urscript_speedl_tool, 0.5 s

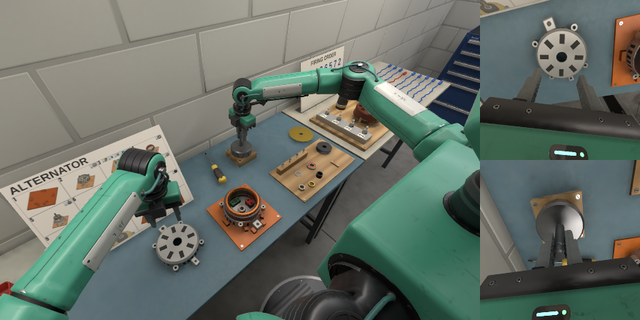R 12 595 725, 0 100 0, 64 0 -76, 17. L -198 549 314, 1 100 -1, 95 -1 31, 56. Base. Camera 700, 1 71 70, 100 -1 0

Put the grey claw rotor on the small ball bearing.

speedl(in_tool([0.002, 0.000, -0.014, 0.00, 0.00, 0.00]), a=5) # right
rq_move(255) # right
speedl(in_tool([-0.001, -0.012, 0.003, 0.00, 0.00, 0.05]), a=5) # left
rq_move(125) # left
set_base([0.000, 0.000, 0.000])
